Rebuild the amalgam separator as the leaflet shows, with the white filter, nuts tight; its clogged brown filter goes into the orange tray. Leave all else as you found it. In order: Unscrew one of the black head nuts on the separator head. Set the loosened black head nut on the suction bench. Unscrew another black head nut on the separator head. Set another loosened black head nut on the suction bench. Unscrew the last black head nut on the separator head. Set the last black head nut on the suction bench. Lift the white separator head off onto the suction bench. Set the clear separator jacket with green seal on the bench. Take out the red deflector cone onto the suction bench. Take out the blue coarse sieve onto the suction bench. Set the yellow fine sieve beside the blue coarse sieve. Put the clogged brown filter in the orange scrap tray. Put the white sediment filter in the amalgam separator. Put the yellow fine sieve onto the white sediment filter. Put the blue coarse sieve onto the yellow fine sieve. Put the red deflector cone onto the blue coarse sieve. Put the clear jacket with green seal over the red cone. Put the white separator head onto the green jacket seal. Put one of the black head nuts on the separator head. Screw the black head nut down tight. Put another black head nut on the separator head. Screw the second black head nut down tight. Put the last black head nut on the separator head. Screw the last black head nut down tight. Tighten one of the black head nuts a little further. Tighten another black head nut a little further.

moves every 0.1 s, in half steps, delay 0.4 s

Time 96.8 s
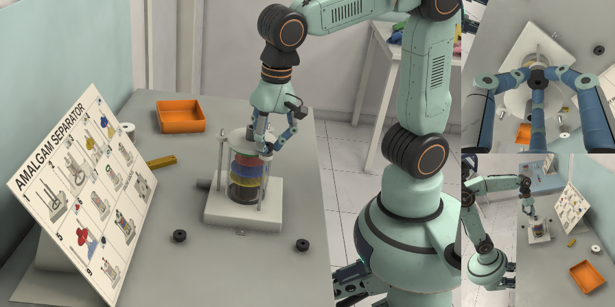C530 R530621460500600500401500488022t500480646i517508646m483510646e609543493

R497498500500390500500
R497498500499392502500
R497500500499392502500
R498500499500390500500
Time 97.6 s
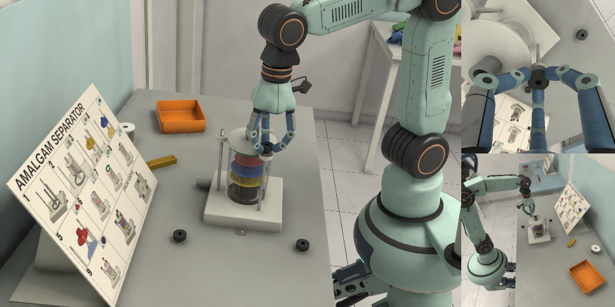C530 R530621460500600500522500402023t500481646i517509646m483510646e609543493

R500500497499438502500t500504499i495497498m506497498
R501500498499486502500t500499500i501500500m500501500
R501500498500544500500t500497500i503501500m498502500
R500502500500590500500t500495499i504502499m496503499
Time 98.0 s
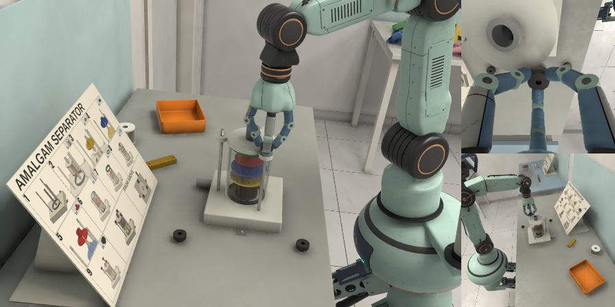C530 R529621460501600500587500451023t500481646i516510646m483509646e608543493

R500502500500606500500t500493500i505504500m494503500
R500500500500608500500t500495500i505505500
R500500500500610500500i503503500
R500500500500608500500i501501500
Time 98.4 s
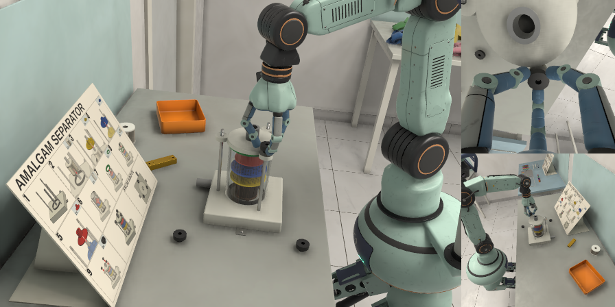C530 R529620460500600500593500463027t500479647i519510647m482511647e609543493

R500500500500610500500
R500500500500610500500
R500500500500610500500
R500500500498608499500
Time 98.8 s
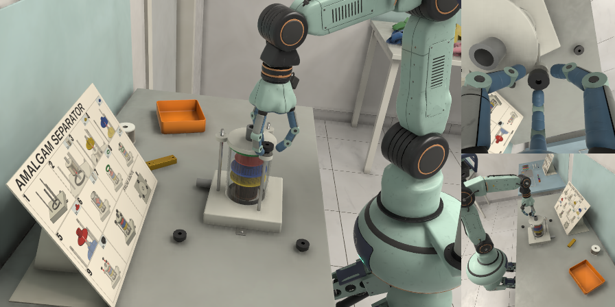C530 R529621460500600500537500407039t500473646i524514646m476514647e609543493

R500500500498608499500
R500500500500610500500
R500500500500610500500
R500500500500608500500
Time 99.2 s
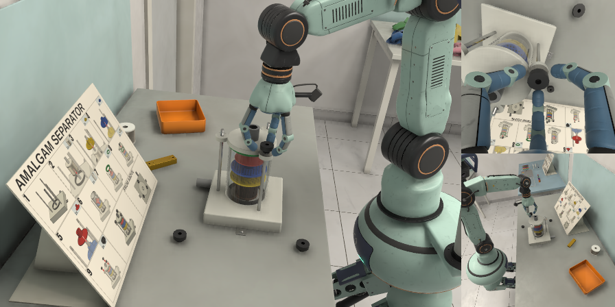C530 R529621460500600500455500411039t500473646i524514646m476514647e609543493

R500500500500608500500
R500500500500608500500
R500500500500610500500
R500500500500608500500
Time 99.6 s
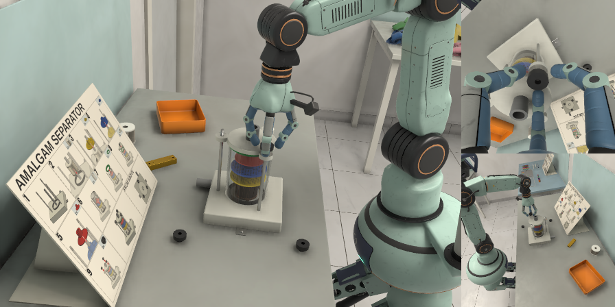C530 R529621460500600500403500474039t500473646i524514646m476514647e609543493

R500500500500608500500
R500500500500610500500
R500500500500610500500
R500500500500608500500
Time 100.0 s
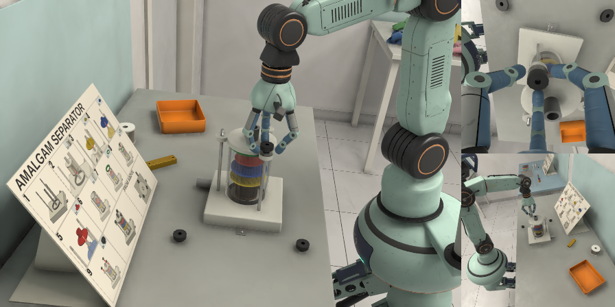C530 R529621460500600500416500554039t500473646i524514646m476514647e608543493

R500500500500610500500
R500500500502610501500
R500500500502610501500
R500500500500604500500t500504500i496498500m505497499
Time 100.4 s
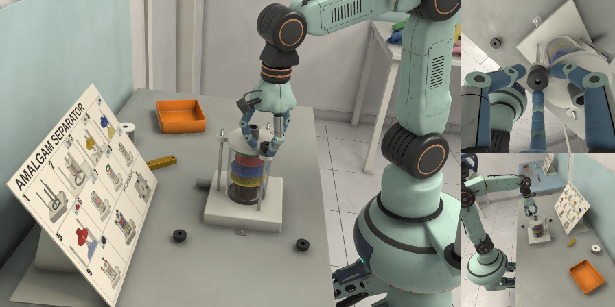C530 R529621460500600500483500598039t500473646i524514646m476514647e608543493

R500500500500564500500
R500500500500522500500i496498500
Rt500504500i496498500m504498500
R500500500500500500500t500504500i496498500m504498500
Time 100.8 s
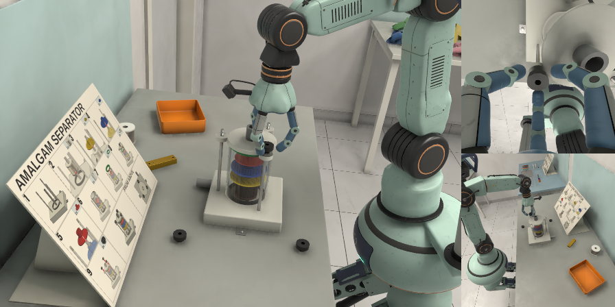C530 R529621460500600500562500579039t500473646i524514646m476514647e608543493

Rt500504500i496498500
Rt500499500i496497500m499500500
R500500500500492500500t500503499i496498498m504497498
R500500500500454500500t500509496i489493494m512493494
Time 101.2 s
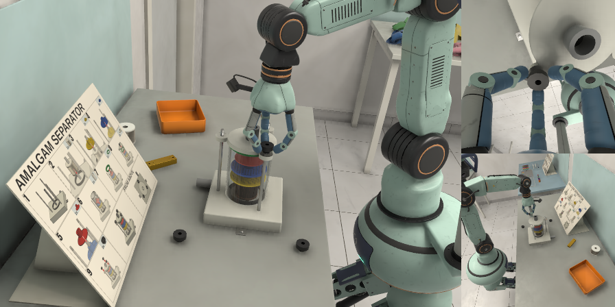C530 R529621460500600500581500558030t500477646i520512646m481511646e608543493

R500500500500412500500t500513495i487492492m516491492
R500498500500394500500t500512495i487491492m517492492
R500498500500392500500t500513494i485490491m518492491
R500498500500390500500t500514493i483489490m520491489
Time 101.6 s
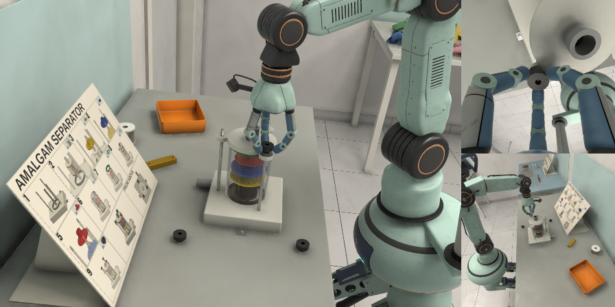C530 R529621460500600500580500560027t500478647i517510647m481511647e608543493

R500498500500390500500t500515493i482488489m521491489
R500498500500392500500
R500498500500390500500
R499498502500390500500
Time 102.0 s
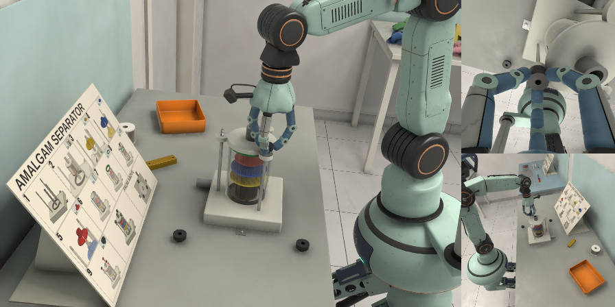C530 R530621460500600500519500598023t500480646i516510646m482509646e608543493

R499500502500390500500
R498500499500390500500
R498498499500390500500
R497498500500390500500
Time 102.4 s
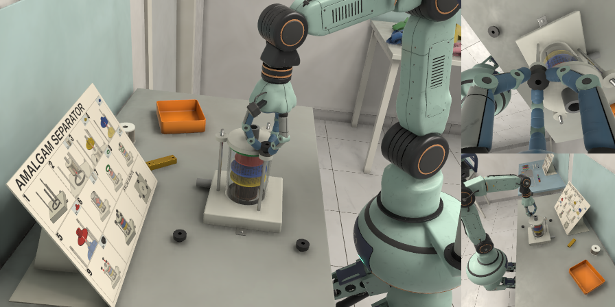C530 R530621460500600500440500580023t500481646i516510646m483509646e609543493

R498500499500390500500
R498498499500392500500i482488489m521493489
R498498499500392500500
R498498499500390500500
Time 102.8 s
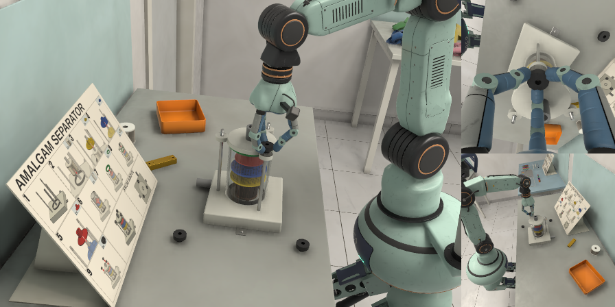C530 R530621460500600500400500509023t500481646i516510646m483509646e609543493

R500498500500392500500
R500498500500392500500
R498498499500392500500
R498498499500392500500
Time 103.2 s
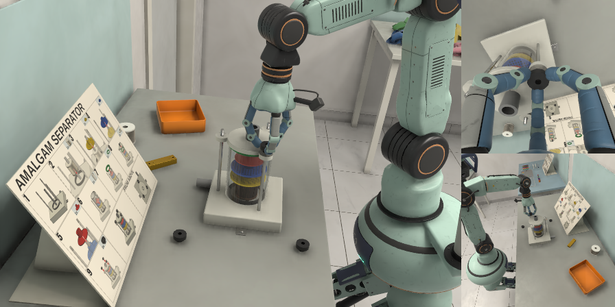C530 R529621460500600500427500432023t500480646i517509646m483509646e609543493

R500498500500390500500
R500498500500390500500
R500498500500390500500
R500498500500392500500
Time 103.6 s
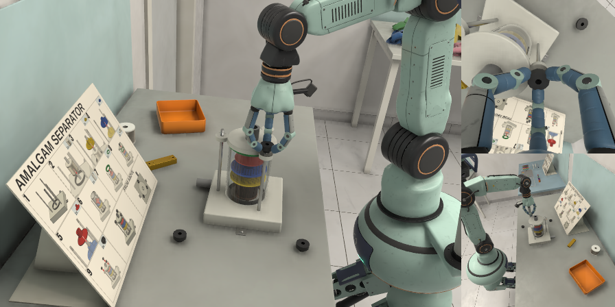C530 R529621460500600500501500400023t500481646i517510646m484509646e609543493

R500498500500390500500
R500500500500390500500
R500500500500398500500m518491490
R502498501499436502500
